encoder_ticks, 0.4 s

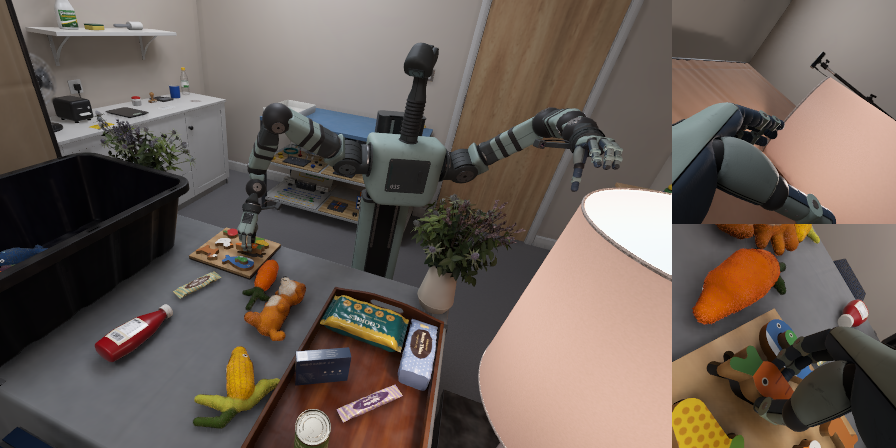R joints 147 48 -78 119 -58 8 -64, 237 -536 50, 0 0 -100, 97 -22 0, 25, tips 13 20 104, 20 59 105, 6 57 105, -8 36 47. L joints 155 41 41 87 10 -4 -47, 639 196 538, 69 -29 -66, -61 25 -75, 81, tips 13 10 103, 18 -89 104, 3 -89 105, -11 -90 102. Torso joints 644. Base. Camera 1247 -355 758, -86 9 -51, 5 99 9
3718,2589,1159,3404,1387,2140,1315,25,13,20,104,20,59,105,6,57,105,-8,36,47,3815,2513,2509,3037,2165,2007,1514,81,13,10,103,18,-89,104,3,-89,105,-11,-90,102,644,0,0,2048

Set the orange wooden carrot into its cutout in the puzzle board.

3713,2600,1172,3398,1396,2148,1314,10,14,33,101,19,51,104,5,51,103,-8,35,48,3816,2514,2509,3038,2166,2007,1514,81,13,10,103,18,-89,104,3,-89,105,-11,-90,102,644,0,0,2048
